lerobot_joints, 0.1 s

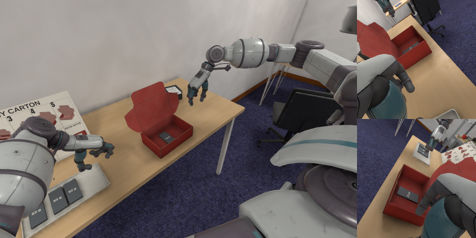R joints 118 50 -90 104 111 -59 -38, 689 -101 994, 0 0 -100, 7 100 0, 30, tips 22 23 153, 22 93 155, 9 54 93. L joints 105 72 -82 87 122 -73 -76, 680 452 922, 0 -1 -100, -9 100 -1, 35, tips 23 -20 139, 23 -96 141, 9 -54 92. Torso joints 422. Base. Camera 144 453 1480, 62 -48 -62, -62 -78 -1
{"right_j1.pos": 118.1, "right_j2.pos": 49.8, "right_j3.pos": -90.2, "right_j4.pos": 103.6, "right_j5.pos": 111.5, "right_j6.pos": -58.6, "right_j7.pos": -38.3, "right_grip.pos": 26, "right_thumb_x.pos": 21.5, "right_thumb_y.pos": 22.7, "right_thumb_z.pos": 152.8, "right_index_x.pos": 21.9, "right_index_y.pos": 93.1, "right_index_z.pos": 154.6, "right_middle_x.pos": 8.8, "right_middle_y.pos": 54.0, "right_middle_z.pos": 92.7, "left_j1.pos": 104.8, "left_j2.pos": 71.5, "left_j3.pos": -81.8, "left_j4.pos": 87.2, "left_j5.pos": 122.4, "left_j6.pos": -73.4, "left_j7.pos": -76.2, "left_grip.pos": 29, "left_thumb_x.pos": 23.2, "left_thumb_y.pos": -20.0, "left_thumb_z.pos": 138.9, "left_index_x.pos": 23.2, "left_index_y.pos": -95.7, "left_index_z.pos": 140.7, "left_middle_x.pos": 8.7, "left_middle_y.pos": -54.3, "left_middle_z.pos": 92.5, "t1.pos": 421.5, "forward.pos": 0.0, "left.pos": 0.0, "turn_left.pos": 0.0}

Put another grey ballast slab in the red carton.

{"right_j1.pos": 118.1, "right_j2.pos": 49.8, "right_j3.pos": -90.2, "right_j4.pos": 103.6, "right_j5.pos": 111.5, "right_j6.pos": -58.7, "right_j7.pos": -38.2, "right_grip.pos": 26, "right_thumb_x.pos": 21.7, "right_thumb_y.pos": 23.4, "right_thumb_z.pos": 152.6, "right_index_x.pos": 21.9, "right_index_y.pos": 93.1, "right_index_z.pos": 154.6, "right_middle_x.pos": 8.8, "right_middle_y.pos": 54.4, "right_middle_z.pos": 92.1, "left_j1.pos": 103.8, "left_j2.pos": 72.0, "left_j3.pos": -81.2, "left_j4.pos": 80.7, "left_j5.pos": 123.3, "left_j6.pos": -76.8, "left_j7.pos": -82.3, "left_grip.pos": 29, "left_thumb_x.pos": 23.2, "left_thumb_y.pos": -20.2, "left_thumb_z.pos": 138.9, "left_index_x.pos": 23.1, "left_index_y.pos": -96.1, "left_index_z.pos": 140.2, "left_middle_x.pos": 8.7, "left_middle_y.pos": -54.3, "left_middle_z.pos": 92.6, "t1.pos": 421.0, "forward.pos": 0.0, "left.pos": 0.0, "turn_left.pos": 0.0}
